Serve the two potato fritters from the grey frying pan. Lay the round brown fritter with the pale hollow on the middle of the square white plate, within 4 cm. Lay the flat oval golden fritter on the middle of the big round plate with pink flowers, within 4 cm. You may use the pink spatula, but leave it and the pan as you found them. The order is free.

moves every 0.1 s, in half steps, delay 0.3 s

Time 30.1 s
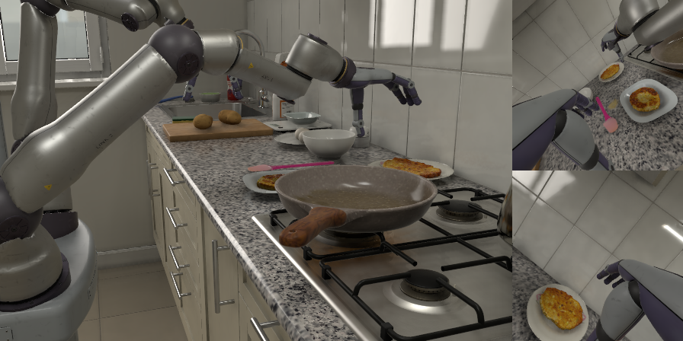C515 R573549541542589518581454536106t517483633i529620634m505621635r482621631 L475540565499600500404499472105t517512636i528385637m506384638r482384634

hold
hold
hold
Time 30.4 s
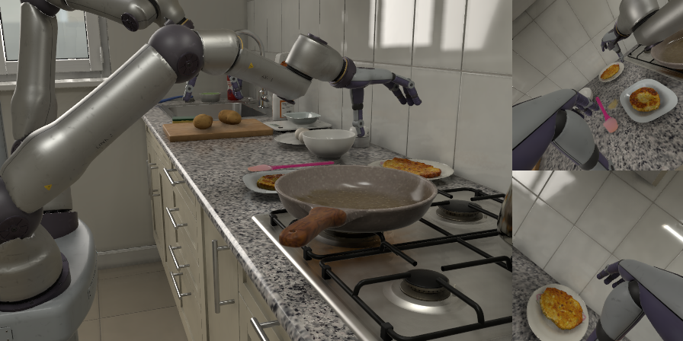C515 R573549541542589518581454536106t517483633i529620634m506621635r482621631 L475540565499600500404499472105t517512636i528385637m505384638r482384634

done
